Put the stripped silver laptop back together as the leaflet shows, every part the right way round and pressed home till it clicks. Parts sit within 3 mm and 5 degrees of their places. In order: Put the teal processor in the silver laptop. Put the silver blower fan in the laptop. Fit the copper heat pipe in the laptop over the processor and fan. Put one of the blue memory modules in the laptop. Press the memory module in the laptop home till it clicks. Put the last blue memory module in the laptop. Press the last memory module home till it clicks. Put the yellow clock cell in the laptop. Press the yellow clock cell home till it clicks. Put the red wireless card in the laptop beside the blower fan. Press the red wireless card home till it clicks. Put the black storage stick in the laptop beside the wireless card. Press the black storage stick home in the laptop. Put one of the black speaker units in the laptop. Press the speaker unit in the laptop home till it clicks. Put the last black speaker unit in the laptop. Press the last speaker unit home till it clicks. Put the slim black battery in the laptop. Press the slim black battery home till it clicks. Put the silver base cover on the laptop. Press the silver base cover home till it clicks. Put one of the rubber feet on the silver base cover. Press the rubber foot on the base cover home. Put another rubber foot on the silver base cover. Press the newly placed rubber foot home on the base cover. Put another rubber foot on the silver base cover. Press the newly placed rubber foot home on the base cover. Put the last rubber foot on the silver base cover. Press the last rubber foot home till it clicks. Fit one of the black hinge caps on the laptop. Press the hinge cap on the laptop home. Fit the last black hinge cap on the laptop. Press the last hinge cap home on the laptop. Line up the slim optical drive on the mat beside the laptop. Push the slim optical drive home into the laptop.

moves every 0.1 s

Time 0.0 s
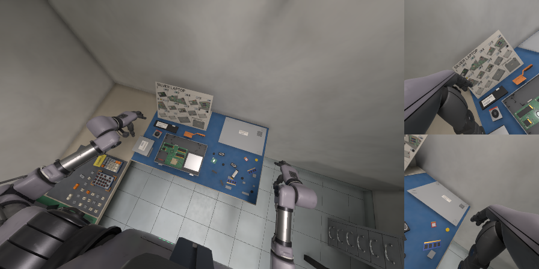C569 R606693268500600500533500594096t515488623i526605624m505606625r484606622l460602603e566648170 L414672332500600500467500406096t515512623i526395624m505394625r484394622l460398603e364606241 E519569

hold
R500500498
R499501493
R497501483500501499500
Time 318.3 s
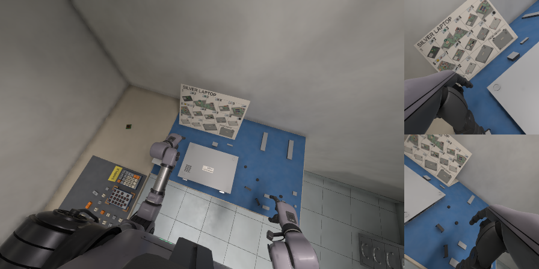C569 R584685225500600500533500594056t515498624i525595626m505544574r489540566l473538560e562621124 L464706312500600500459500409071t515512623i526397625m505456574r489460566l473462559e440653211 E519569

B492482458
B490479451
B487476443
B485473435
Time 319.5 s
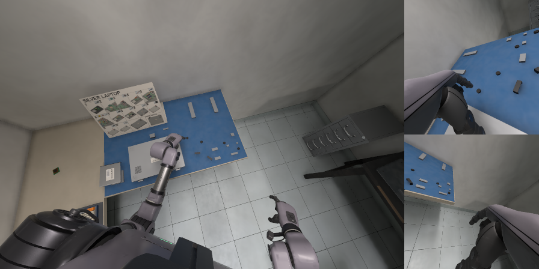C569 R584681218500600500535500594056t515498624i525595626m505544574r489540566l473538560e561617120 L467702307500600500457500410071t515512623i526397625m505456574r489460566l473462559e439649207 E519569

B481466419
B482468423
B484470428
B485472432
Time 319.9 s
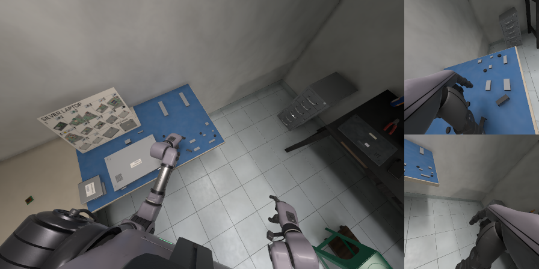C568 R583681223500600500534500594056t515498624i525595626m505544574r489540566l473538560e561617122 L464702311500600500458500409071t515512623i526397625m505456574r489460566l473462559e440649211 E519569

B487475440
B488478447
B491482456
B493485464
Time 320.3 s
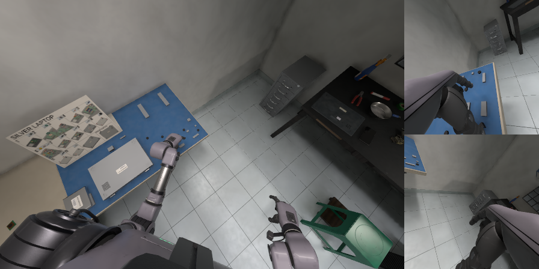C569 R585682226500600500534500594056t515498624i525595626m505544574r489540566l473538560e563618126 L466703314500600500458500409071t515512623i526397625m505456574r489460566l473462559e441650214 E519569

B495488473
B496492483
B498497492
hold
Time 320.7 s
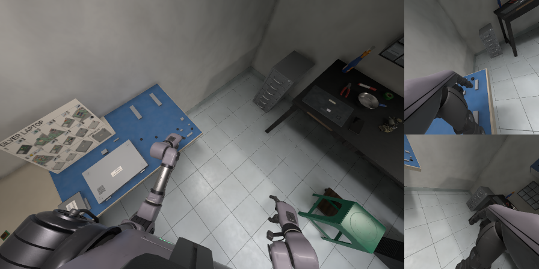C569 R587682227500600500532500595056t515498624i525595626m505544574r489540566l473538560e566618125 L467704313500600500460500409071t515512623i526397625m505456574r489460566l473462559e444651212 E519569

hold
hold
hold
hold
hold
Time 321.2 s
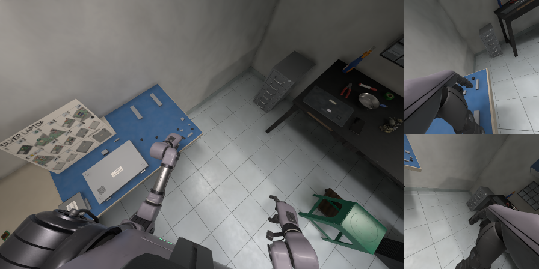C568 R587682227500600500532500595056t515498624i525595626m505544574r489540566l473538560e566618125 L467704313500600500460500409071t515512623i526397625m505456574r489460566l473462559e444651212 E519569

L504501509500502500500t501497501i500503501
L509501518500503500500t500494501i499506500
L511501525501504500500t500491501i499509500
L511502524501504500500t500490500i499510499
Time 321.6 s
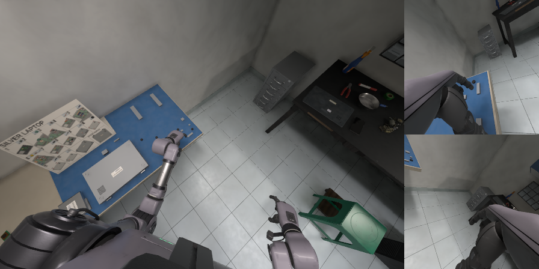C568 R587682227500600500532500595056t515498624i525595626m505544574r489540566l473538560e566619125 L469704317500600500457500410063t515508624i525403626m505456574r489460566l473462559e445652218 E519569

L511502523500505500500t500490499i499509496
L512502524500505499500t500490494i499510491
L511501525501504499500t500489490i499509488
L511502524501504500500t500490486i499509488
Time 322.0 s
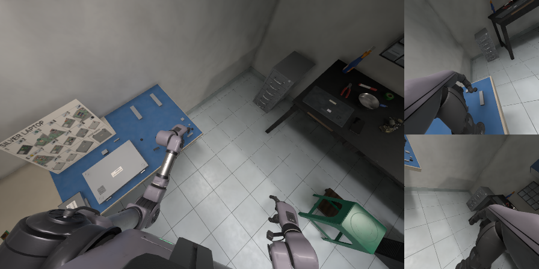C568 R587682227500600500532500595056t515498624i525595626m505544574r489540566l473538560e566619125 L474705327501600500451501413042t515493621i524417619m505456574r489460566l473462559e447652229 E519569

L511502522500504500500t500490490i499509493
L512502523500504500500t500490494i499509497
L511501524501504499500t500490498
L511502524501505499500t500494500i499505500
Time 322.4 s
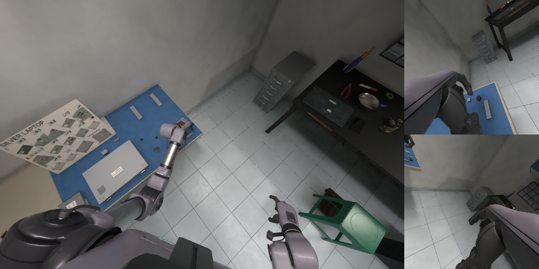C568 R587682227500600500532500595056t515498624i525595626m505544574r489540566l473538560e566619125 L479706338501600501445501416020t515479608i523430610m505456574r489460566l473462559e450650240 E519569

L511503524501505500500t500497500
L510505522501504500500
L509508518501503500500t500499500
L506511514501502500500t500501499i500502499m500500499
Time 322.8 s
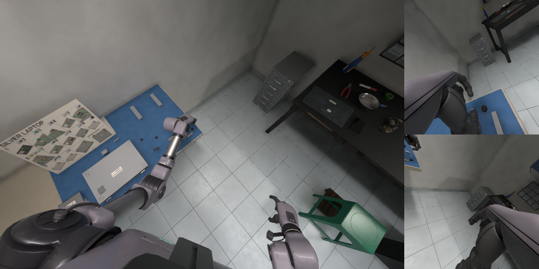C568 R587682227500600500532500595056t515498624i525595626m505544574r489540566l473538560e566619125 L483708347501600502440502420016t516475609i523432610m505456574r489460566l473462559e453648250 E519569

L505513510500502500500t500501500i500500499m500499500
L503514506i500501500m500500501
L501514503t500499501i500499501m500500501
L500513500t500499500
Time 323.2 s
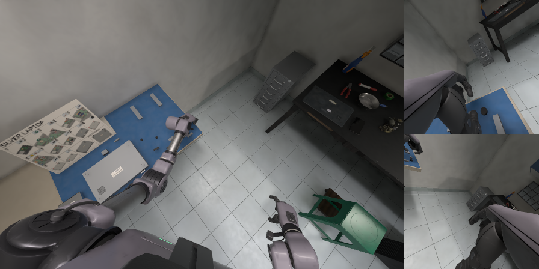C568 R587682227500600500532500595056t515498624i525595626m505544574r489540566l473538560e566619125 L485714350501600501439502421016t515476609i523433609m505456575r489460566l473462559e454646255 E519569

L500508499
hold
hold
L500500500
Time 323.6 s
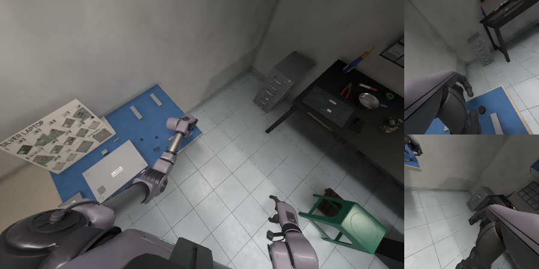C568 R587682227500600500532500595056t515498624i525595626m505544574r489540566l473538560e566618125 L485716350502600501439502421016t516475608i523433610m505456575r489460566l473462559e454646256 E519569

L500502500
L500510500
L500518500
L500521500
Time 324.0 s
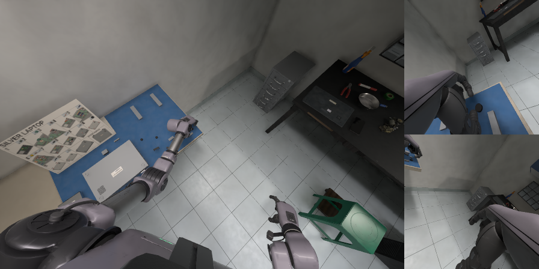C568 R587682227500600500532500595056t515498624i525595626m505544574r489540566l473538560e566618125 L485721350501600501439502421015t516475608i523433610m505456575r489460566l473462559e454645257 E519569

L501519500501500499500
L501513500
L500509500
L500504501
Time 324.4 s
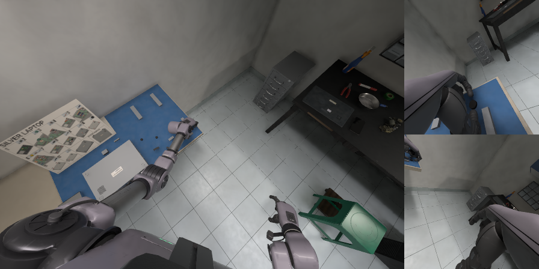C568 R587682227500600500532500595056t515498624i525595626m505544574r489540566l473538560e566618125 L485726350502600502439503421015t516475608i523433610m505456575r489460566l473462559e455644260 E519569

hold
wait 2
Lt500497500i500504500
Lt500495500i500505500
Li500505500
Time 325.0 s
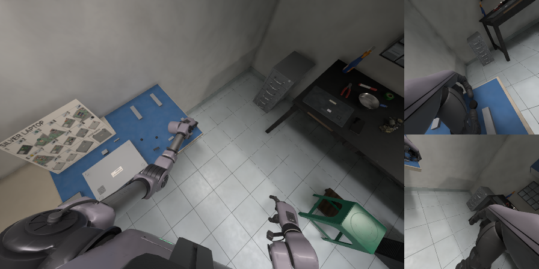C568 R587682227500600500532500595056t515498624i525595626m505544574r489540566l473538560e566618125 L485726350502600502439503421013t516474608i523435610m505456575r489460566l473462559e455644260 E519569

Li500505500
Lt500498500i500505500
Lt500498500i500505500
Lt500497500i500505500
